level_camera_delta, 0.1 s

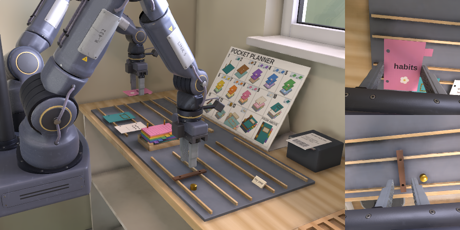R 47 481 943, 0 100 0, 48 0 -88, 33. L -142 459 1521, 0 100 -1, 48 0 -88, 69. Base. Camera 552, 0 35 94, 100 -1 0

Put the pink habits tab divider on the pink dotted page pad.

R500500500 L517490448500500500492 B500500500
